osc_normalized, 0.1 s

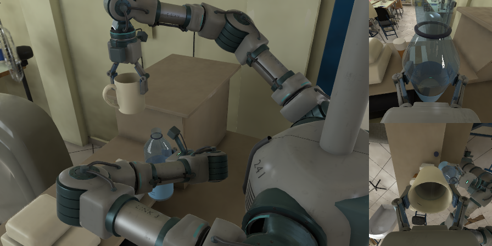R 517 -95 557, 1 -1 -100, -99 -17 0, 78. L 435 -76 353, 93 -13 -34, -14 -99 -1, 76. Base. Camera 0 489 901, 43 -74 -51, -87 -50 -1

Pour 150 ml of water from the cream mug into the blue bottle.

[-0.093, 0.004, -0.018, -0.001, -0.004, -0.030, -0.42, -0.005, 0.091, 0.002, 0.000, 0.001, -0.021, -0.39, 0.000, 0.000, 0.000]
